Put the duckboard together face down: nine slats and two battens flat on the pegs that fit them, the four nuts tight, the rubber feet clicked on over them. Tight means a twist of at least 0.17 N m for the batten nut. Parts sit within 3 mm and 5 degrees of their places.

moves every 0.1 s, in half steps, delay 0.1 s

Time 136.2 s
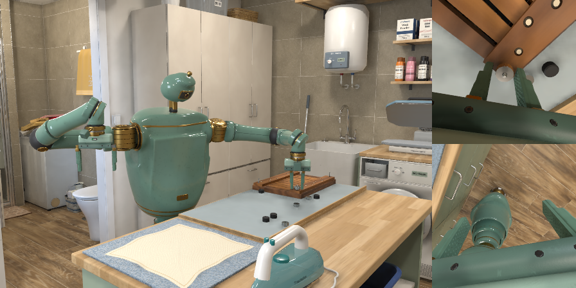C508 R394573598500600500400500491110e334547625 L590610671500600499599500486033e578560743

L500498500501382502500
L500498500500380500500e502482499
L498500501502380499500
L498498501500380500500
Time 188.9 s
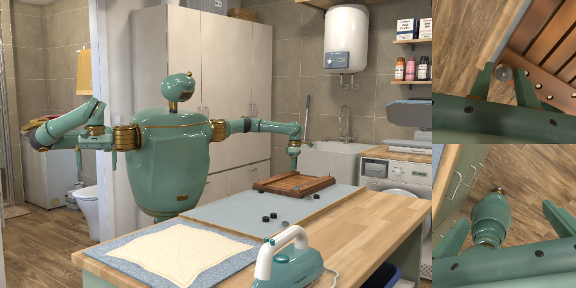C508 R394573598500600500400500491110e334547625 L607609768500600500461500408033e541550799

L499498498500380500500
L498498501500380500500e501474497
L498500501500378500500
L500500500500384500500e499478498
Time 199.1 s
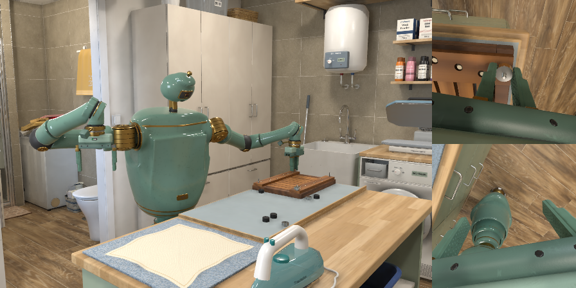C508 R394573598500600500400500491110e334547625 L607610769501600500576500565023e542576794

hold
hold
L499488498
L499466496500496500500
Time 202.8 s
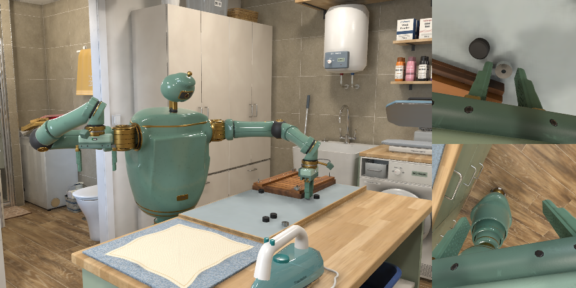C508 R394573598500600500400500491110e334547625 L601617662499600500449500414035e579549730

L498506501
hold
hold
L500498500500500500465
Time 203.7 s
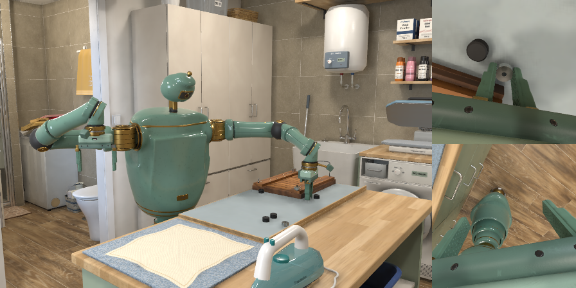C508 R394573598500600500400500491110e334547625 L601619662499600499449499414023e579550730

L500474500
L498464501
L498464501
L500476500
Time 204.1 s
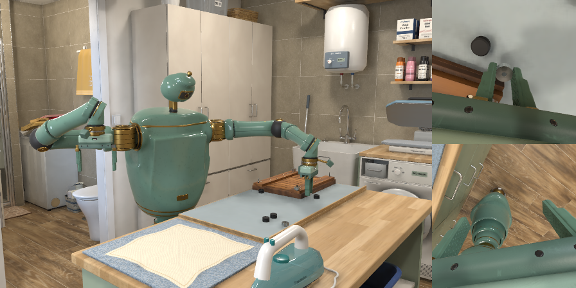C508 R394573598500600500400500491110e334547625 L601614662499600499449499414023e579549731

hold
hold
hold
L511490520500484500500
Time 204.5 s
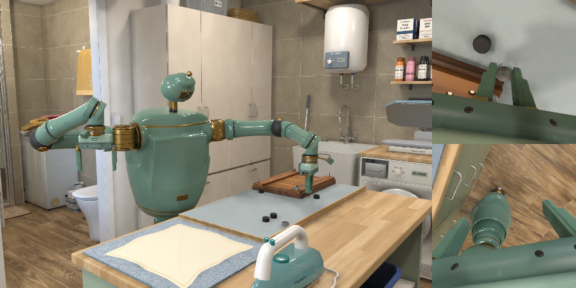C508 R394573598500600500400500491110e334547625 L601611662499600499449499414023e579548731

L524478541500462500500
L542472570500436500500
L556474593502416499500
L564478605502404499500
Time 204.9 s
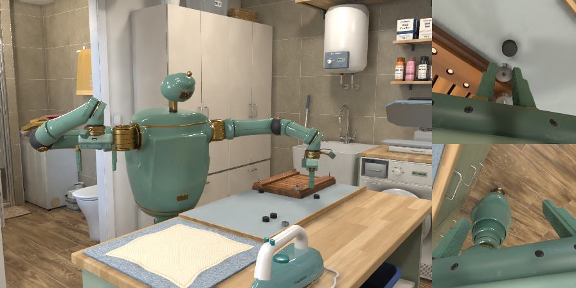C508 R394573598500600500400500491110e334547625 L607607673499600499481499402023e579546738

L567480609502400499500
L567482609500400500500
L567484609500400500500e489496550
L567486609502398499500
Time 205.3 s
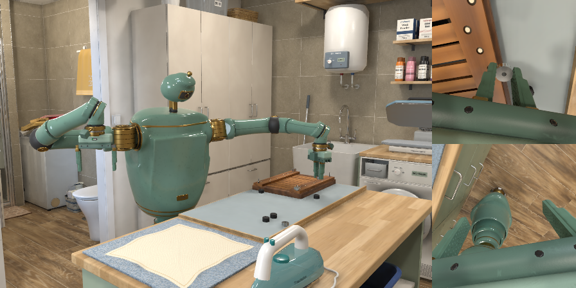C508 R394573598500600500400500491110e334547625 L621603696499600499552499415023e577546752

L567488609502398499500
L567492609502400499500
L566494607502402499500
L559498596502410499500
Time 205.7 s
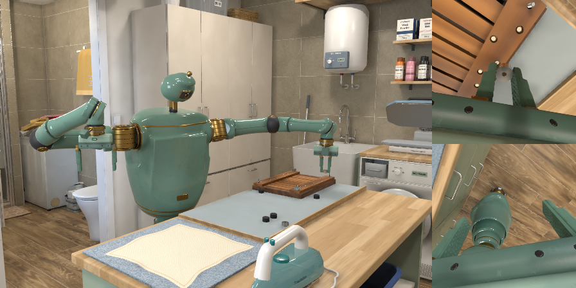C508 R394573598500600500400500491110e334547625 L635601719499600499596501473023e575546758

L549504581501424497500
L537510555501446497500
L524512534501468497500
L511508513502486499500
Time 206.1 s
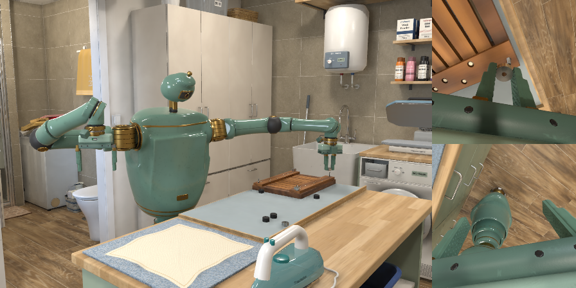C508 R394573598500600500400500491110e334547625 L645603734499600499598501522023e575546757

hold
hold
hold
L500504500499502498500
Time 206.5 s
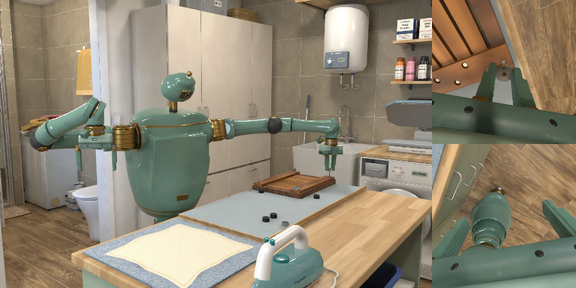C508 R394573598500600500400500491110e334547625 L645603735499600500597501526023e576547755

L500510500
L500512500
L500510500
hold
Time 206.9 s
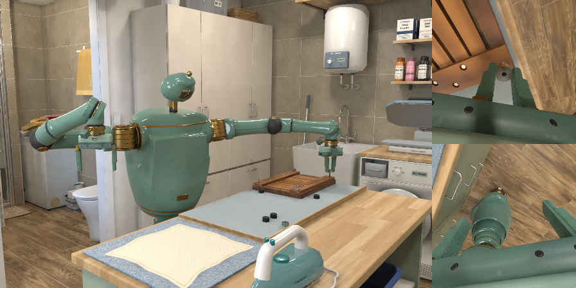C508 R394573598500600500400500491110e334547625 L646605735500600499597500525023e576547756

hold
hold
L498506501
L498514501
L500516500
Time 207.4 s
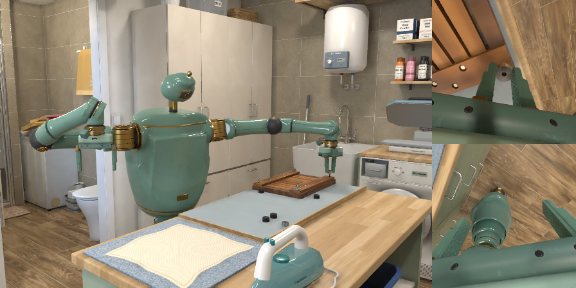C508 R394573598500600500400500491110e334547625 L646606735500600499597500525023e576548756

L500514500
L500508500
L500504500500504500500
L500502500500522500500
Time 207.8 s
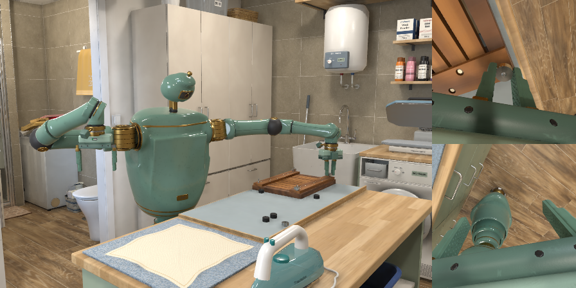C508 R394573598500600500400500491110e334547625 L645609735500600500597500525023e576548756

L498502501500546500500
L498502501500578500500
L500502500500606500500e498498501
L500502500500618500500
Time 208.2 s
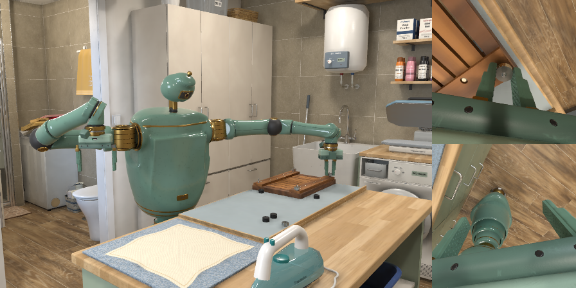C508 R394573598500600500400500491110e334547625 L645609735500600500600500492023e576549756

L500502500500622500500
L500502500500622500500
L500502500500622500500
L500502500500620500500
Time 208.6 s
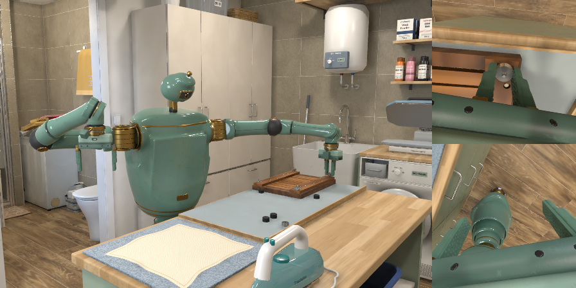C508 R394573598500600500400500491110e334547625 L645609735500600500558500418023e576549756

L500502500500620500500
L500502500500622500500e500498500
L500502500500622500500
L500502500500622500500
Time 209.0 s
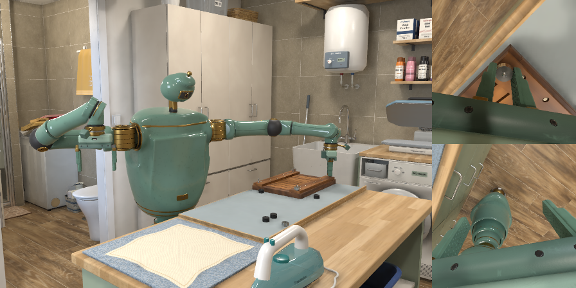C508 R394573598500600500400500491110e334547625 L645609735500600500474500404023e576550756

L500502500500620500500
L500502500500620500500
L500502500500620500500
L500502500500622500500
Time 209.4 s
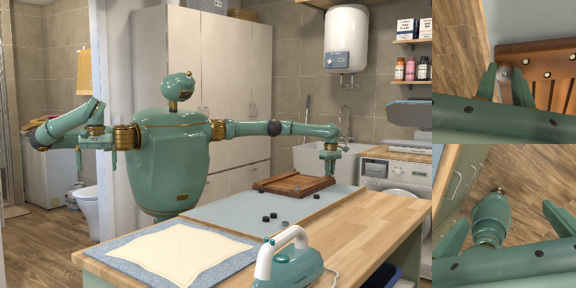C508 R394573598500600500400500491110e334547625 L645609735500600500409500460023e576550756

L499502498500622500500
L499502498500620500500e500498500
L499502498500620500500
L499502498500622500500
